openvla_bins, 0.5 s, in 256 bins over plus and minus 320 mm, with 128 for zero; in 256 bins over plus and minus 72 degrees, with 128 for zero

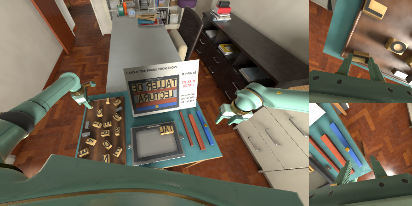R 345 93 572, 0 57 82, 99 11 -8, 50. L -424 5 742, 0 57 82, 39 76 -52, 41. Base. Camera 654, 0 -56 -83

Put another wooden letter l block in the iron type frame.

128 128 128 128 128 128 115 145 125 112 128 129 130 72 128 128 128
